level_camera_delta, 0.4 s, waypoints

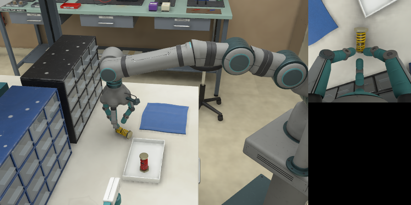R -156 761 947, 0 100 0, -90 0 -44, 24, tips 0 -22 178, 18 11 178, -19 11 178. Camera 818, 0 57 82, 100 1 0

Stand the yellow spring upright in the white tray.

R497503501501500500493t500503500i497498499m503498499
